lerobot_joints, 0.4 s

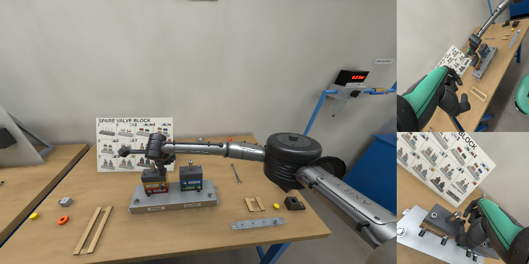R joints 85 8 -94 79 46 -76 81, 546 84 164, 0 0 -100, 100 -3 0, 12, tips 17 28 106, 18 67 108, 7 44 74, -10 40 66, -21 39 59. L joints 6 69 54 132 108 -109 9, 270 329 446, 0 0 -100, -86 51 0, 12, tips 17 -28 106, 17 -67 108, 6 -44 74, -10 -40 66, -21 -39 59. Torso joints 321. Base. Camera 115 -10 601, 85 -10 -52, -11 -99 1
{"right_j1.pos": 84.6, "right_j2.pos": 7.6, "right_j3.pos": -93.7, "right_j4.pos": 79.4, "right_j5.pos": 45.8, "right_j6.pos": -75.5, "right_j7.pos": 80.8, "right_grip.pos": 13, "right_thumb_x.pos": 17.2, "right_thumb_y.pos": 27.8, "right_thumb_z.pos": 106.5, "right_index_x.pos": 17.7, "right_index_y.pos": 66.5, "right_index_z.pos": 107.8, "right_middle_x.pos": 6.5, "right_middle_y.pos": 43.8, "right_middle_z.pos": 74.0, "right_ring_x.pos": -9.7, "right_ring_y.pos": 40.4, "right_ring_z.pos": 65.5, "right_little_x.pos": -21.3, "right_little_y.pos": 39.1, "right_little_z.pos": 58.6, "left_j1.pos": 6.2, "left_j2.pos": 69.4, "left_j3.pos": 54.0, "left_j4.pos": 131.7, "left_j5.pos": 107.6, "left_j6.pos": -109.0, "left_j7.pos": 9.5, "left_grip.pos": 13, "left_thumb_x.pos": 17.2, "left_thumb_y.pos": -27.9, "left_thumb_z.pos": 106.2, "left_index_x.pos": 17.2, "left_index_y.pos": -66.6, "left_index_z.pos": 108.0, "left_middle_x.pos": 6.3, "left_middle_y.pos": -43.5, "left_middle_z.pos": 74.0, "left_ring_x.pos": -9.8, "left_ring_y.pos": -40.2, "left_ring_z.pos": 65.7, "left_little_x.pos": -21.0, "left_little_y.pos": -38.7, "left_little_z.pos": 59.3, "t1.pos": 321.1, "forward.pos": 0.0, "left.pos": 0.0, "turn_left.pos": 0.0}

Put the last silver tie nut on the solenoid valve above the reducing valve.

{"right_j1.pos": 86.2, "right_j2.pos": 18.4, "right_j3.pos": -92.1, "right_j4.pos": 97.3, "right_j5.pos": 46.4, "right_j6.pos": -80.5, "right_j7.pos": 82.0, "right_grip.pos": 13, "right_thumb_x.pos": 17.2, "right_thumb_y.pos": 27.6, "right_thumb_z.pos": 106.5, "right_index_x.pos": 17.7, "right_index_y.pos": 66.7, "right_index_z.pos": 108.0, "right_middle_x.pos": 5.7, "right_middle_y.pos": 43.2, "right_middle_z.pos": 73.6, "right_ring_x.pos": -9.7, "right_ring_y.pos": 40.5, "right_ring_z.pos": 65.6, "right_little_x.pos": -21.2, "right_little_y.pos": 39.1, "right_little_z.pos": 59.0, "left_j1.pos": 6.2, "left_j2.pos": 69.5, "left_j3.pos": 54.0, "left_j4.pos": 131.8, "left_j5.pos": 107.7, "left_j6.pos": -108.9, "left_j7.pos": 9.7, "left_grip.pos": 13, "left_thumb_x.pos": 17.1, "left_thumb_y.pos": -27.8, "left_thumb_z.pos": 106.2, "left_index_x.pos": 17.1, "left_index_y.pos": -66.3, "left_index_z.pos": 108.0, "left_middle_x.pos": 6.0, "left_middle_y.pos": -43.7, "left_middle_z.pos": 74.6, "left_ring_x.pos": -10.0, "left_ring_y.pos": -40.0, "left_ring_z.pos": 65.3, "left_little_x.pos": -20.7, "left_little_y.pos": -38.8, "left_little_z.pos": 59.3, "t1.pos": 321.1, "forward.pos": 0.0, "left.pos": 0.0, "turn_left.pos": 0.0}
